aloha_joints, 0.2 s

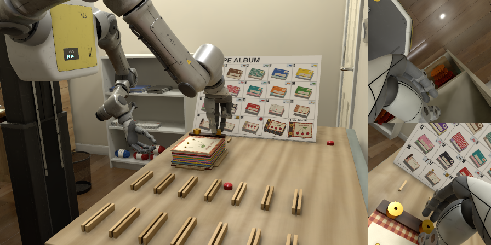R joints 97 39 -132 85 6 24 78, 639 -44 924, 1 -1 -100, 6 100 -1, 27, tips 15 29 134, 26 73 135, 7 72 135, -11 45 67. L joints -14 51 -75 129 -35 -71 -93, 275 232 752, 94 0 -34, 34 1 94, 14, tips 16 -36 134, 25 -66 136, 6 -66 135, -11 -67 131. Torso joints 768. Base. Camera 915 -982 1198, -36 90 -25, 93 37 -4
[-0.240, 0.893, -1.308, 2.246, -0.618, -1.240, -1.620, 0.14, 0.016, -0.036, 0.134, 0.025, -0.066, 0.136, 0.006, -0.066, 0.135, -0.011, -0.067, 0.131, 1.700, 0.682, -2.295, 1.487, 0.106, 0.420, 1.367, 0.26, 0.015, 0.029, 0.134, 0.026, 0.073, 0.135, 0.007, 0.072, 0.135, -0.011, 0.045, 0.067, 0.768, 0.000, 0.000, 0.000]

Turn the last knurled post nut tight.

[-0.240, 0.892, -1.307, 2.240, -0.620, -1.235, -1.617, 0.14, 0.016, -0.036, 0.134, 0.025, -0.066, 0.136, 0.006, -0.066, 0.135, -0.011, -0.067, 0.132, 1.634, 0.574, -2.247, 1.169, -0.061, 0.908, 1.137, 0.27, 0.015, 0.028, 0.134, 0.026, 0.073, 0.135, 0.007, 0.073, 0.135, -0.011, 0.044, 0.071, 0.770, 0.000, 0.000, 0.000]
